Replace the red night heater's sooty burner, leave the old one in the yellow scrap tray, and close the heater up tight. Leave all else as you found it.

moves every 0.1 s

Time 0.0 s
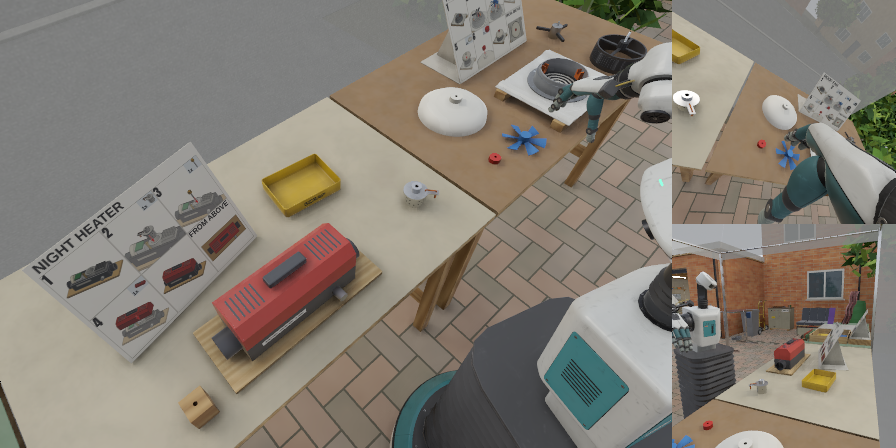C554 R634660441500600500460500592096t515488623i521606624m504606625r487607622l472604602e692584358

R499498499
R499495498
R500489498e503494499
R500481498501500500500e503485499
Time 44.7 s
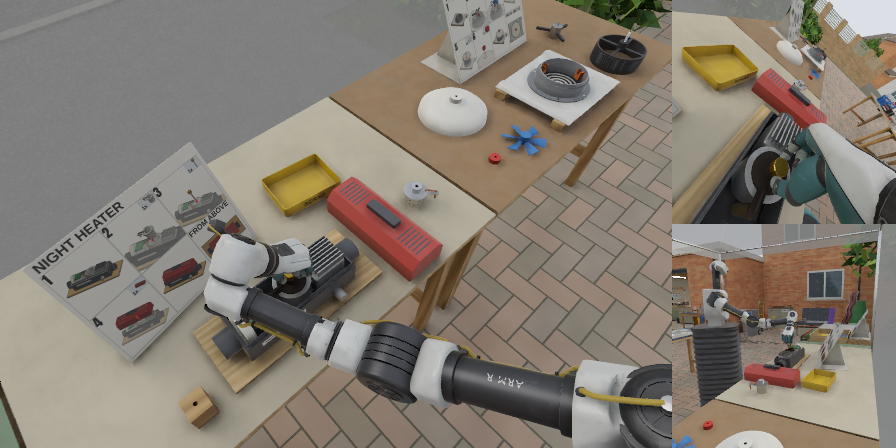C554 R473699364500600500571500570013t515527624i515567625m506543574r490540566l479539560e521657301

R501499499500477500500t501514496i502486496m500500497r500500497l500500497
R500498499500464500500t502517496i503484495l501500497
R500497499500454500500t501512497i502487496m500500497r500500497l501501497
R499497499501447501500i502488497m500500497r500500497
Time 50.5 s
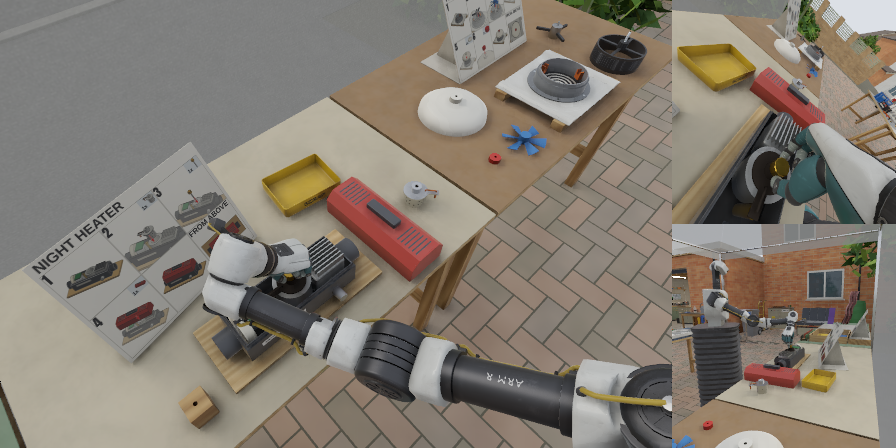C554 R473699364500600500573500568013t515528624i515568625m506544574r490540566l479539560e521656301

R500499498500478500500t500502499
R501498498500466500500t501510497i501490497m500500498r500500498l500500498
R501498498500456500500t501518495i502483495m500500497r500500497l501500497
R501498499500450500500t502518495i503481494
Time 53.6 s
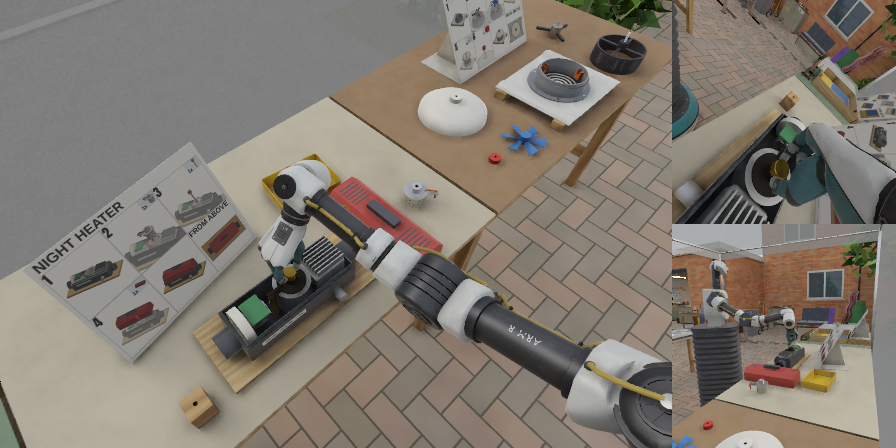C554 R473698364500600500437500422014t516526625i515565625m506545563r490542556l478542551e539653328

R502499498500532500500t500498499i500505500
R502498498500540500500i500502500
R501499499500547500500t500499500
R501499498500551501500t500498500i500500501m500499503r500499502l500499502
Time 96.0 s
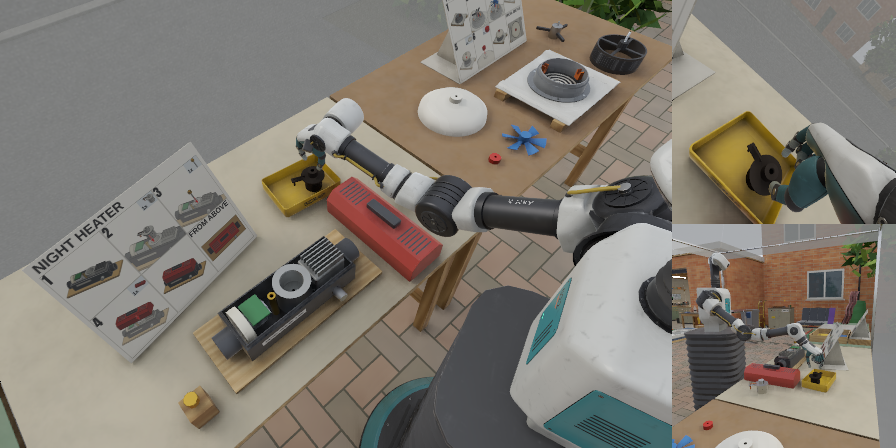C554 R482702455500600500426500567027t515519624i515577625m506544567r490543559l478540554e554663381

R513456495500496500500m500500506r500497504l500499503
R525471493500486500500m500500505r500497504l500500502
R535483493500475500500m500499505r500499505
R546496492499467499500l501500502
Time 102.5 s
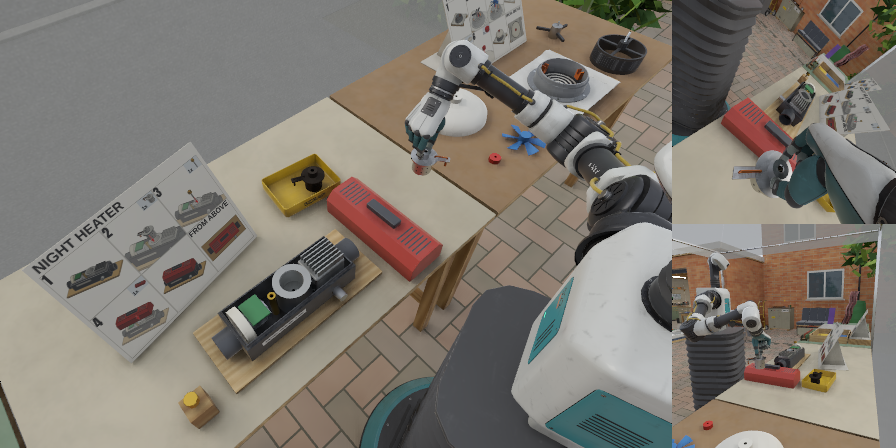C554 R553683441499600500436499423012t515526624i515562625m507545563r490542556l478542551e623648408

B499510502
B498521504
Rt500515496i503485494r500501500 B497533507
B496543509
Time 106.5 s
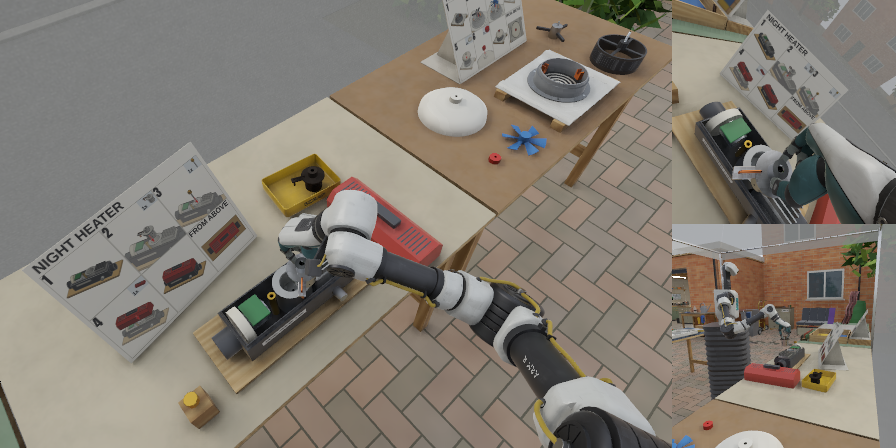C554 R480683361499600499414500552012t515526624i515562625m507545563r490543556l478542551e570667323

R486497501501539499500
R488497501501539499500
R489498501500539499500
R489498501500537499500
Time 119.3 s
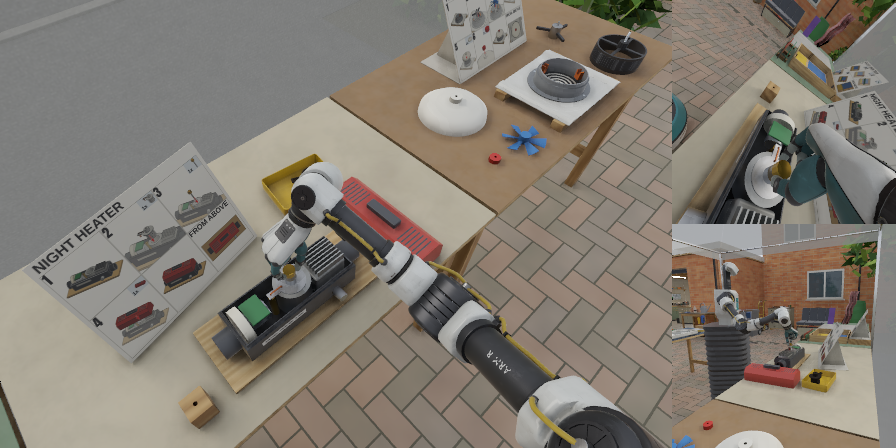C554 R473696363501600499419500441011t515529624i516564625m506545563r490542556l478542551e545662324

R501507498
Rt502515496i501486496r499501499
hold
hold
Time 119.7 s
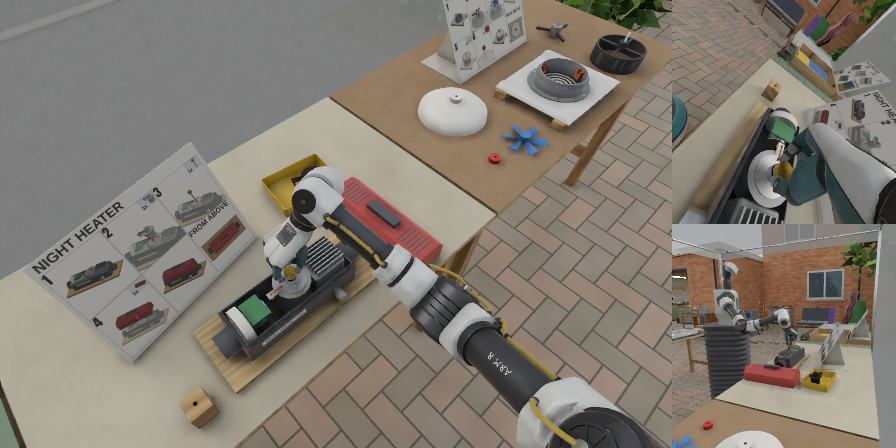C554 R474698363500600500419500441010t515529624i515563625m506545562r490543556l478542551e545663324

hold
R500500499500514500500
R500500499500529500500
R501500499501542500500
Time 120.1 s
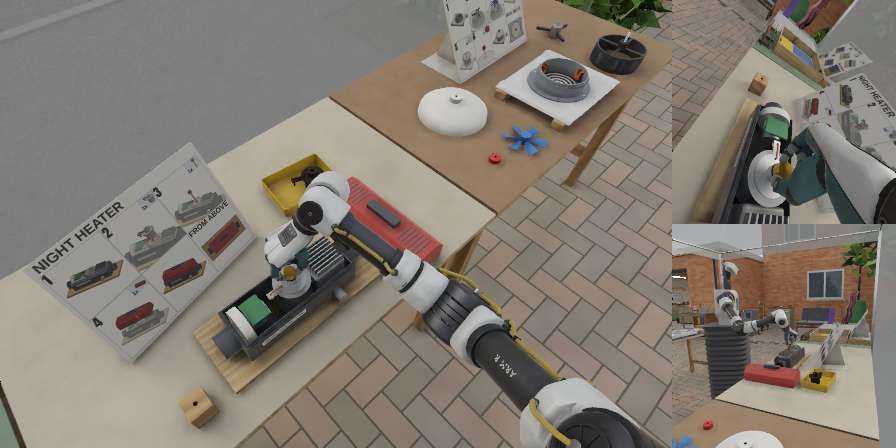C554 R473698363501600500407500463010t515529624i515563625m506545562r490543556l478542551e550665323

R501500499500548500500
R501500499500551500500
R502500499500552500500
R502500499501553500500
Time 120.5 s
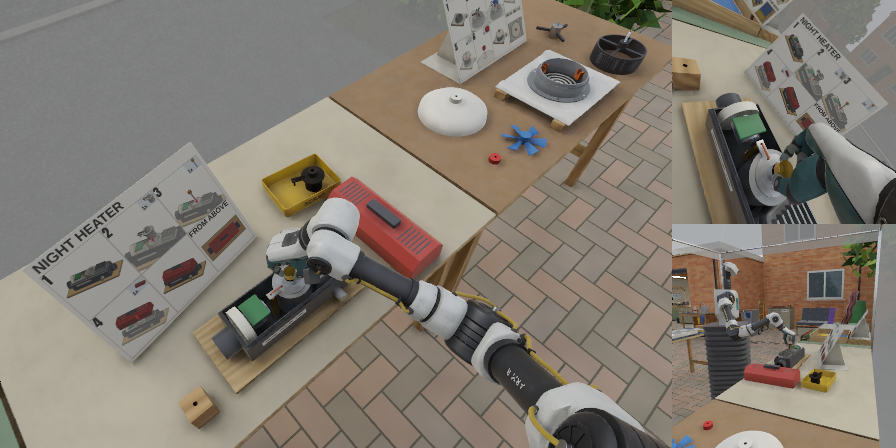C554 R473698363500600499405500532009t515531624i515565625m506545562r490543556l478542551e561673318

R502500500501555500500
R502500500501556499500
R503500499500557499500t501511497
R504500499500556499500
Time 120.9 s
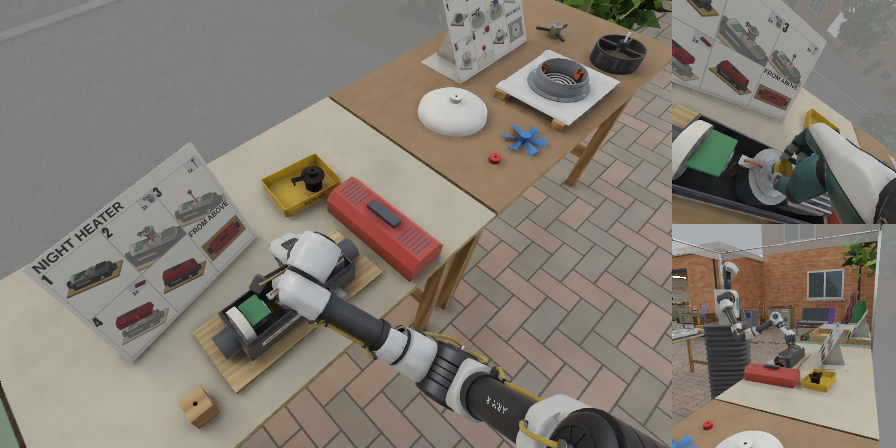C554 R472698363498600499455500589008t517532624i515567625m506545562r490543556l478542551e548683303

R505500498500556498500
R505499497500556498500
R505499497500556498500t497509497i503483495
R506500496500553498500
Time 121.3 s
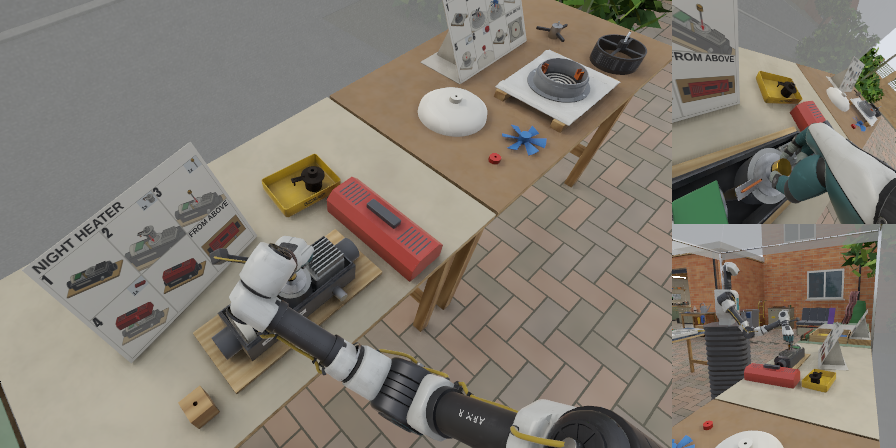C554 R472698364498600500530500595008t519532624i515567626m506545562r490543556l478542551e528680295

R506499495499548498500
R505499495499537498500
R505500495499526498500t493510497
R505499494500514499500
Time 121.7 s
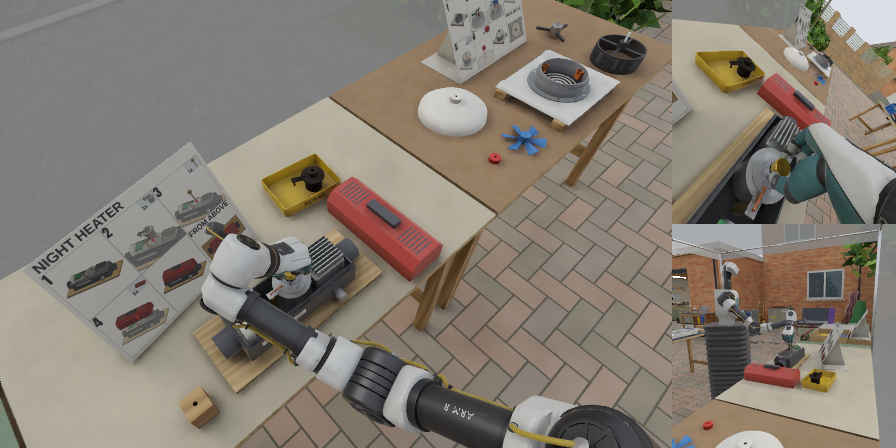C554 R473698364499600501569500572009t520531624i516566625m506545562r490543556l478542551e517671296

R504499494500506499500
hold
hold
R501497498500500500500t492511496
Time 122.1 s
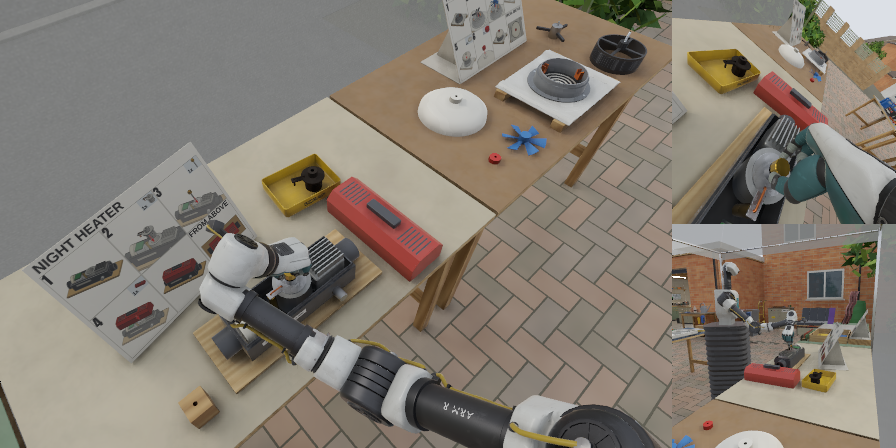C554 R473698364499600501571500570009t520531624i516566625m506545562r490543556l478542551e516670296

hold
hold
hold
R501498498500500500500
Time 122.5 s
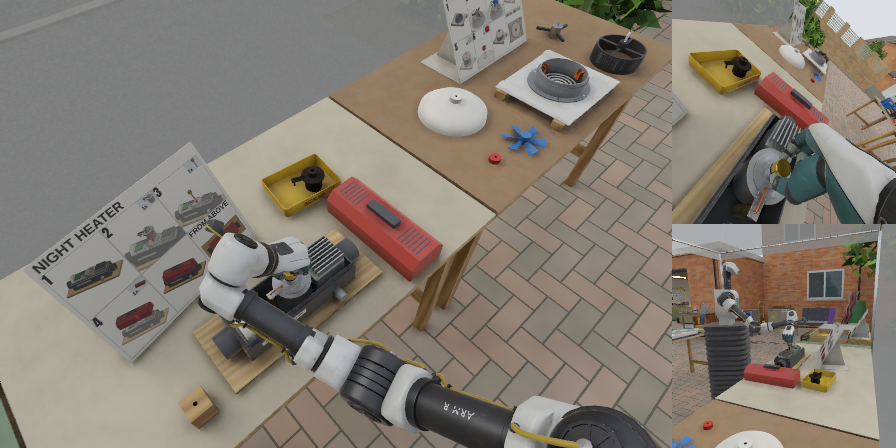C554 R472698365499600501571500571010t518531624i516566625m506545562r490543556l478542551e515670296

hold
Rt494511496i502483494
hold
hold
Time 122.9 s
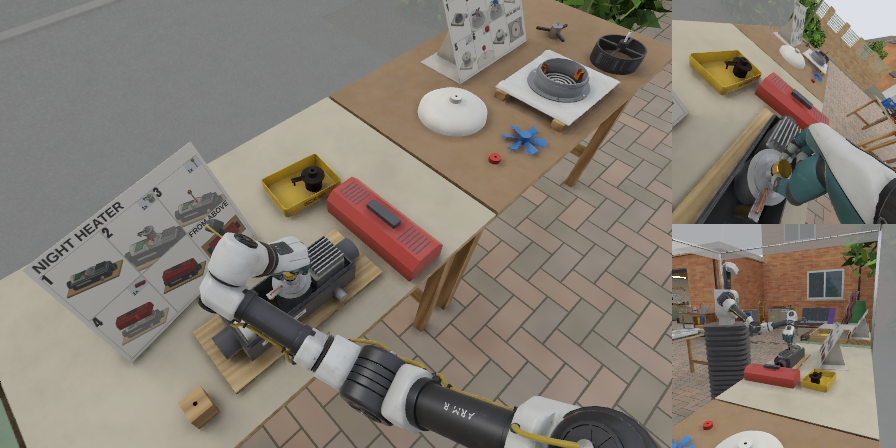C554 R472698365499600502571500571010t515530624i516565625m506545562r490543556l478542551e515669296

R503498494499501499500t498506498i501492498
R505499492499499499500t501501500i500501500
R505499492499483499500t501498500i500503500
R504499494499464499500t500496500i500503500
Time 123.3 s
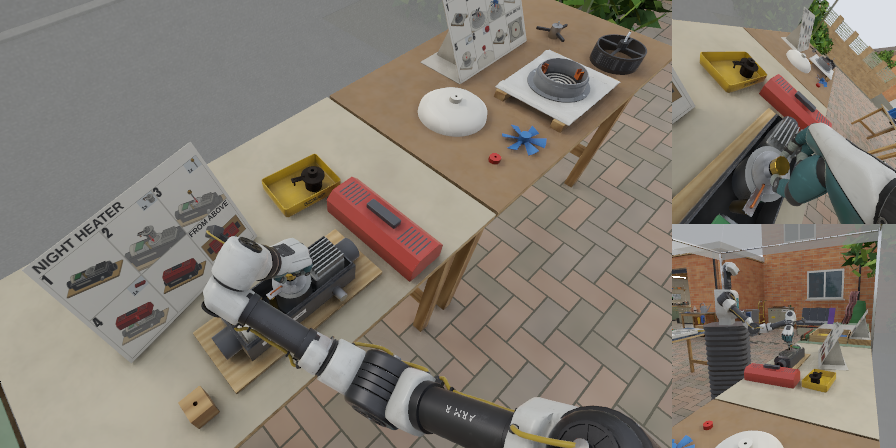C554 R473698363500600500559500581013t516529624i516570625m506545562r490543556l478542551e517672295

R502499498499451500500t500495500i500502500
R501499500500448500500
R500499500500447500500t500498500
R500498499500448500500
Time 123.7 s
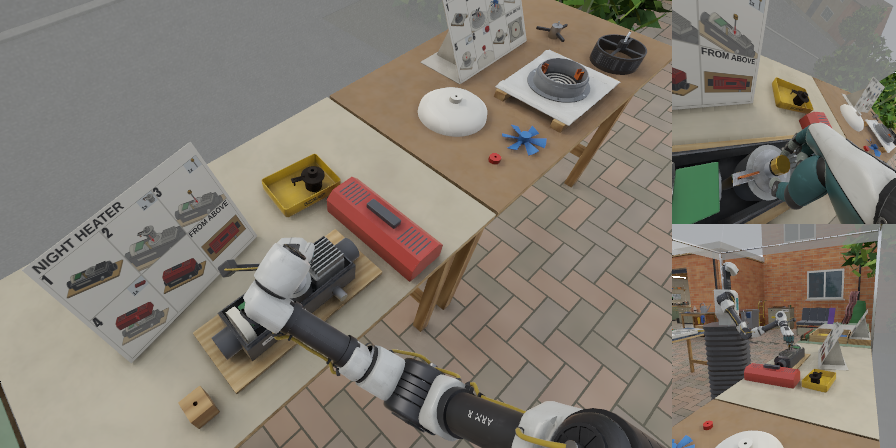C554 R473698363500600499490501600018t516525624i516572626m506545562r490543556l478542551e533682296

R500497499500447501500
R501497499500446501500
R501497499500447501500t500499500m500500501r500500501
R501498499500447501500m500499503r500499502l500499502
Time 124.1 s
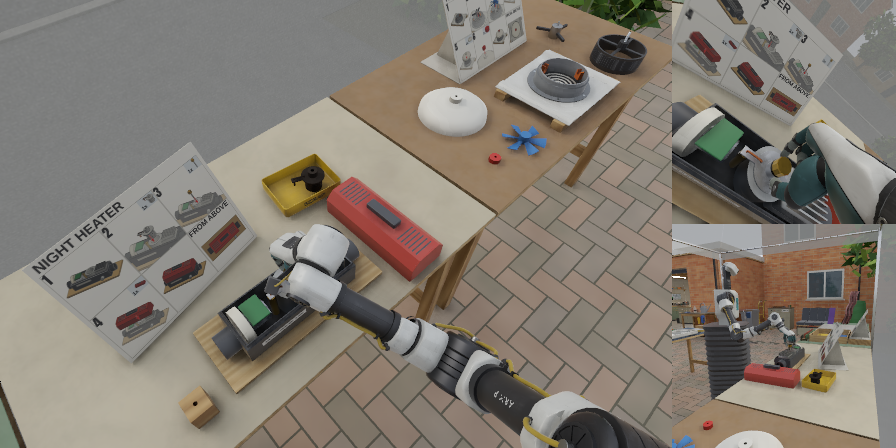C554 R473698363501600500425500566019t516524624i516572626m506545563r490543556l478542551e552681307

R500498499499447501500
R500497499499448501500t499498501i499500500m500499505r500499504l500499504
R499496499499449501500m500500506r500499504l501499504
R500497500499450501500m500500506l500500503
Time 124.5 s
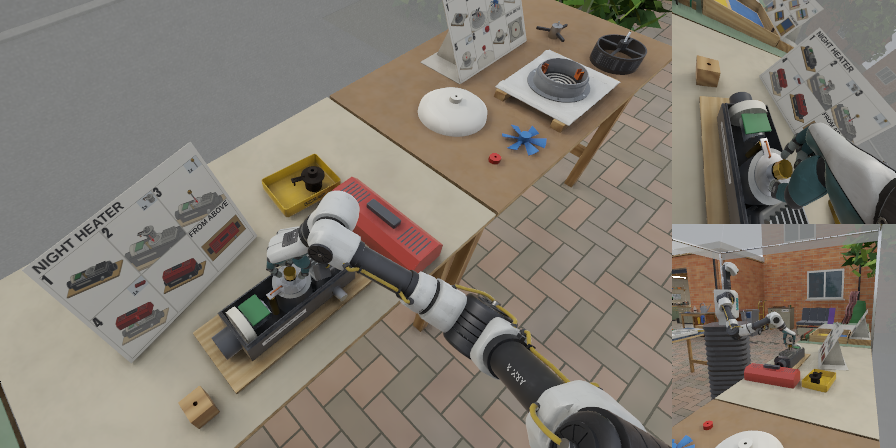C554 R473698363500600500400500499020t515522624i515572626m506544569r490541561l478540556e560671320

R500497500499451500500m500500505r500500502l500500502
R500497500500450500500r500500502l500500502
R500497500500452500500m500500502r500500502
R500497500500454500500t500504500i500496500m500500502r500499504l501499502
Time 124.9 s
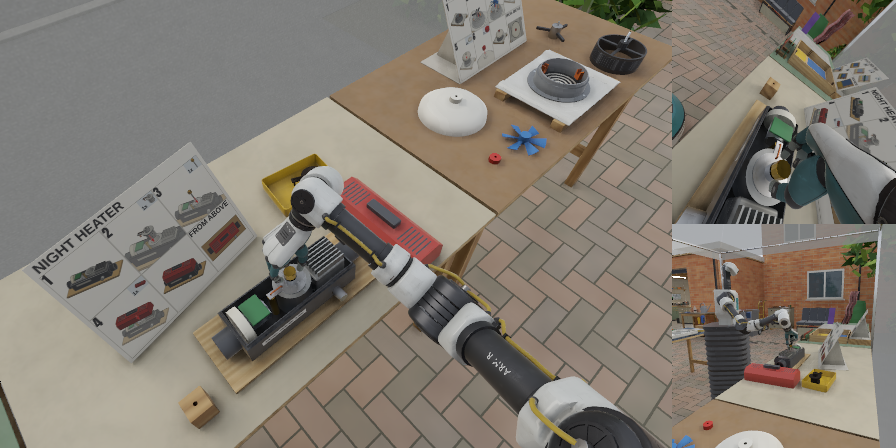C554 R473698364500600500423500436020t515522625i515572626m506543573r490541563l478540558e544663324

R500497499500462500500t500506500i500495500m500500501l501499502
R501497498500471500500i500494500
R502497497500483500500t499500500i500494500
R501497497500493500500t499499500i500494500
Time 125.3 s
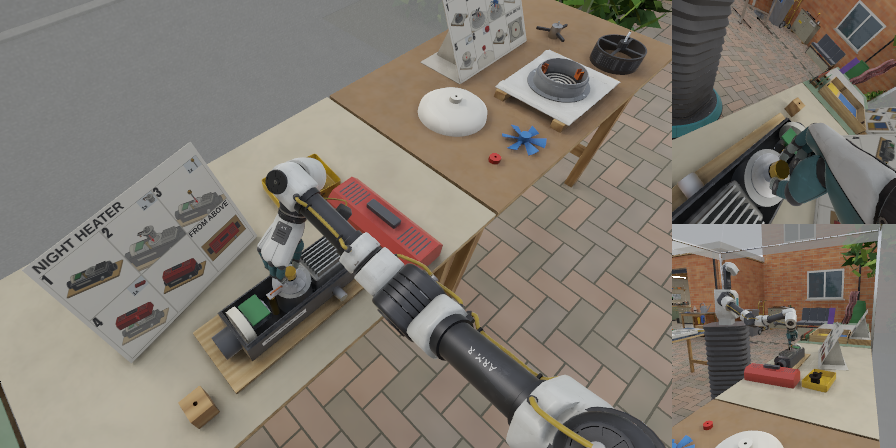C554 R473698364500600499450499413014t515525625i515565626m506543574r490540566l479539560e529653323

Ri500494500
R501498499501501499500t500505499i500497499
R502499499501511499500t501513497i502490497m500500498r500500498l500500498
R502499499501524500500t502520495i503484494m500500497r500500497
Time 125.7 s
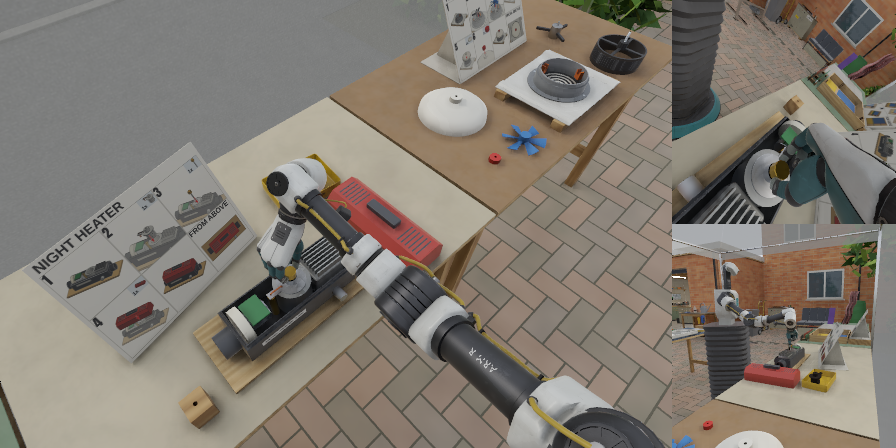C554 R473698364501600500442501418012t514526624i516563626m506543573r490540565l479539559e530654323

R502498499500538500500t502522494i503480493m500500497l501500497
R502498498500546500500t503522494m500500497r500500497l501501497
R502498498500550501500m500500497r500500497
R501499498500550501500t504520494m500500497l501500498
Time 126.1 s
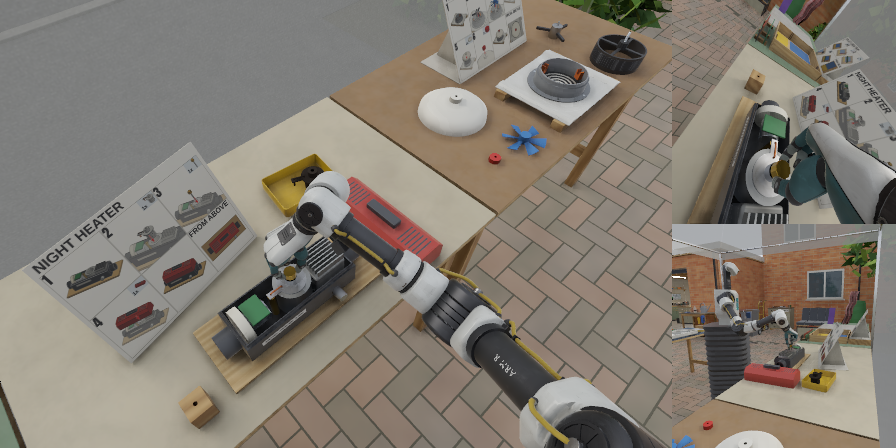C554 R473698364501600500405501468010t513528624i515564626m507544569r490540561l479540555e551665323

R501499498500551501500i504479492m500500497r500500497l500500498
R501499498500551500500
R502499498500553500500m500500497r500501497l500500498
R502499498500555500500
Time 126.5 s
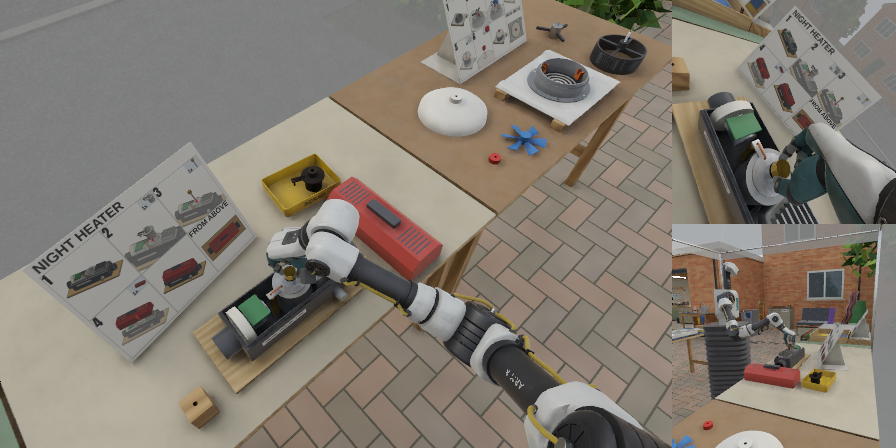C554 R473698364500600499405500530010t513529624i516564626m507544567r490540559l479540553e560674317

R502499498500557500500t506518494m500500497r500501498l500501498
R502499498501557499500
R501499498501558499500
R501499497500557499500m500501499r500501499l500501499
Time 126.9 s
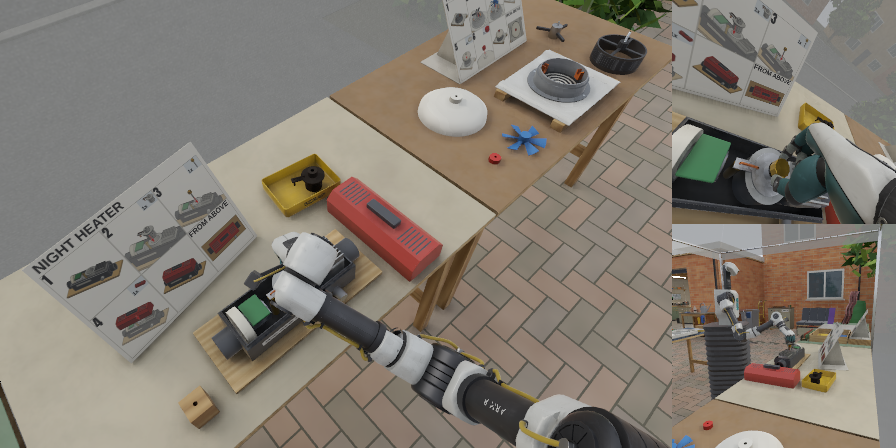C554 R473698364499600500464500593010t516530624i517565626m507544564r490541557l478541552e546683302

R501499497500557499500
R501499497500557498500
R501499496500555498500t502517495r500502499
R501499496500551499500
